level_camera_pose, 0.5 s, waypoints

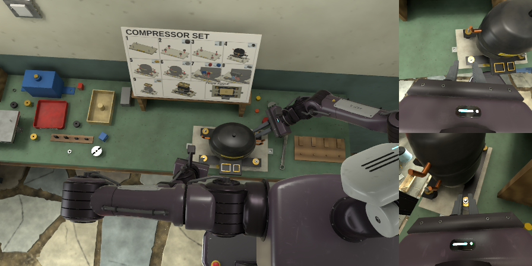R 225 1281 435, -71 67 -22, -30 -1 95, 12. L -13 1210 308, 13 82 56, 97 0 -23, 32. Base. Camera 1339, 0 95 32, 100 0 0
R556820359429567478470499595012 L497802327513582556597500477032 B500500500

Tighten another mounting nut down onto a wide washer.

R556820358426567506507499600000
